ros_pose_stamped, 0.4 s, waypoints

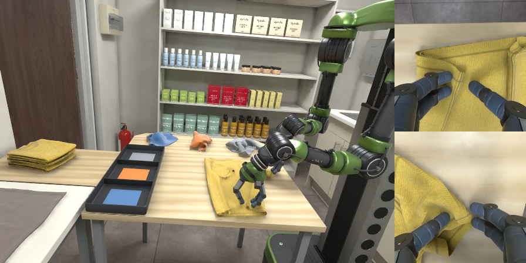R 377 5 18, 0 0 -100, -100 -9 0, 28, tips 0 -23 145, 12 22 147, -12 22 146. L 538 263 25, 0 0 -100, 99 -12 0, 22, tips 0 20 145, 12 -19 146, -12 -19 146. Base. Camera 776 966 534, -5 -94 -34, -100 2 8
right_pose: {position: {x: 0.3766, y: 0.0052, z: 0.0178}, orientation: {x: 0.739, y: -0.674, z: 0.001, w: 0.000}}
right_gripper: {position: 0.0278}
right_thumb: {thumb_x: 0.0000, thumb_y: -0.0229, thumb_z: 0.1452}
right_index: {index_x: 0.0115, index_y: 0.0217, index_z: 0.1468}
right_middle: {middle_x: -0.0115, middle_y: 0.0222, middle_z: 0.1464}
left_pose: {position: {x: 0.5378, y: 0.2634, z: 0.0250}, orientation: {x: -0.749, y: -0.662, z: -0.001, w: 0.001}}
left_gripper: {position: 0.0223}
left_thumb: {thumb_x: 0.0000, thumb_y: 0.0204, thumb_z: 0.1453}
left_index: {index_x: 0.0115, index_y: -0.0192, index_z: 0.1463}
left_middle: {middle_x: -0.0115, middle_y: -0.0188, middle_z: 0.1463}
base: {forward: 0.0000, left: 0.0000, turn_left: 0.000}

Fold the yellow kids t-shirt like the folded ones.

right_pose: {position: {x: 0.3764, y: 0.0052, z: 0.0166}, orientation: {x: 0.739, y: -0.674, z: 0.000, w: 0.001}}
right_gripper: {position: 0.0169}
right_thumb: {thumb_x: 0.0000, thumb_y: -0.0178, thumb_z: 0.1451}
right_index: {index_x: 0.0115, index_y: 0.0137, index_z: 0.1464}
right_middle: {middle_x: -0.0115, middle_y: 0.0167, middle_z: 0.1464}
left_pose: {position: {x: 0.5387, y: 0.2637, z: 0.0241}, orientation: {x: -0.749, y: -0.663, z: -0.002, w: 0.001}}
left_gripper: {position: 0.0120}
left_thumb: {thumb_x: 0.0000, thumb_y: 0.0141, thumb_z: 0.1453}
left_index: {index_x: 0.0115, index_y: -0.0140, index_z: 0.1463}
left_middle: {middle_x: -0.0115, middle_y: -0.0136, middle_z: 0.1463}
base: {forward: -0.0003, left: 0.0000, turn_left: 0.000}
